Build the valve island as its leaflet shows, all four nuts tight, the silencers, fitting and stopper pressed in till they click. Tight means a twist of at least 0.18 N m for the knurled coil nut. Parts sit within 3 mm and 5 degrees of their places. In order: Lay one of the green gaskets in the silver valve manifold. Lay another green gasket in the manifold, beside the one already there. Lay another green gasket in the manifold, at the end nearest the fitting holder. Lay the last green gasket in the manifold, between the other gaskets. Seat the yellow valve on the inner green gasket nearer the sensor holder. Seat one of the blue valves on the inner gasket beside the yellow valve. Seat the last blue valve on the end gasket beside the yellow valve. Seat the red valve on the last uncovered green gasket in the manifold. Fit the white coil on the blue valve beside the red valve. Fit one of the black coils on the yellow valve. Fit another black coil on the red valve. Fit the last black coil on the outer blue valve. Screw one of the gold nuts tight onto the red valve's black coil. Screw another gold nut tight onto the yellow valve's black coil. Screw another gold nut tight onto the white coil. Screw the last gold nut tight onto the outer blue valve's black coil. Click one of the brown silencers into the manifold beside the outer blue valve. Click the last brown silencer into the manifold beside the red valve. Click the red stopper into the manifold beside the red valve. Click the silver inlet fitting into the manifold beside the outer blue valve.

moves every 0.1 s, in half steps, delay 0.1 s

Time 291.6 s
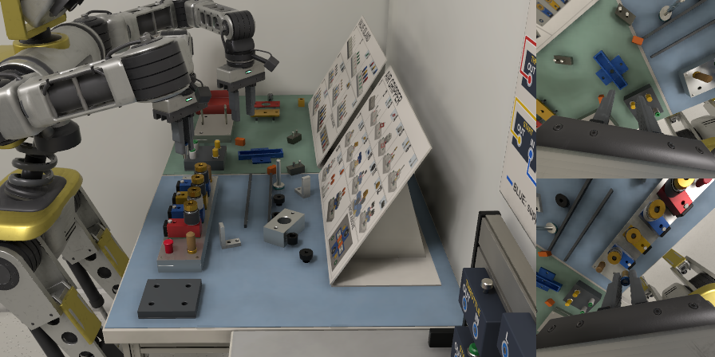C527 R450637554499600499440499420014e454571481 L479640605500600501430500429037e441590666

R498534556
R501548531
R503556512
R502556502
R500552500
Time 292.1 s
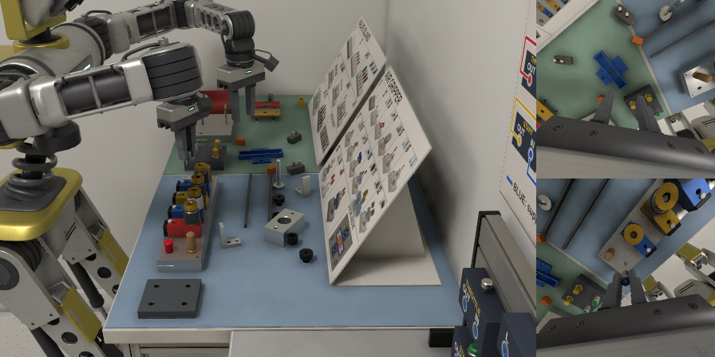C527 R450649565500600499440499420014e457576496 L479640605500600501430500429037e441590666

R500540500e502514510
R500526500
R502512500
hold
R500500500
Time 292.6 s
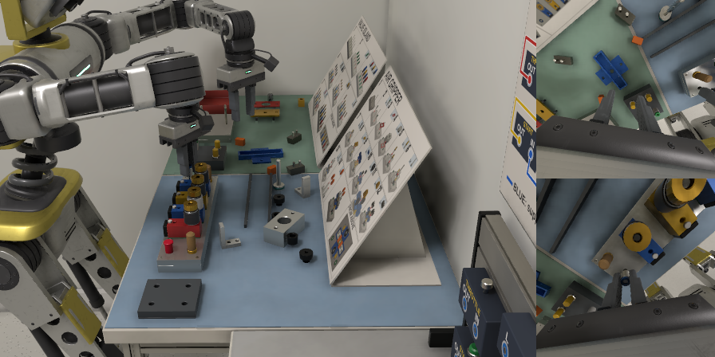C527 R450657565500600500440500420014e458580497 L479640605500600501430500429037e441590666

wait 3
R500502500
R498504502
R498506502
R498508500
R500510500
R500508500
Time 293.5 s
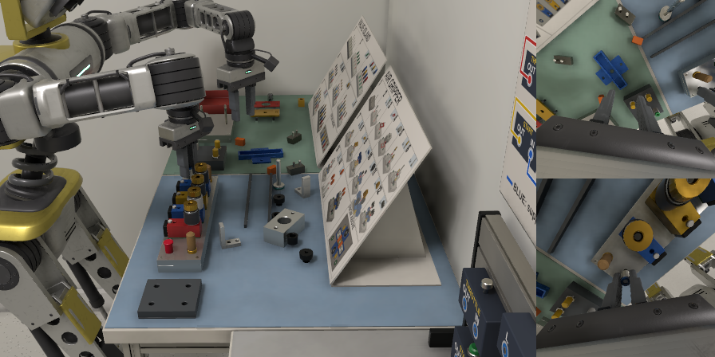C527 R449658565500600500440500420014e458581497 L479640605500600501430500429037e441590666

R500506500
hold
hold
hold
R500502500
R500506500
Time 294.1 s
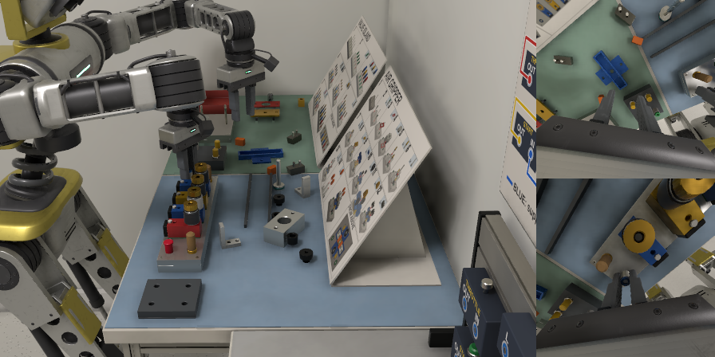C527 R449659565500600500440500420014e458582498 L479640605500600501430500429037e441590666

R500510500
R500510500
R500508500
hold
R500504500
R500500500
R500498500
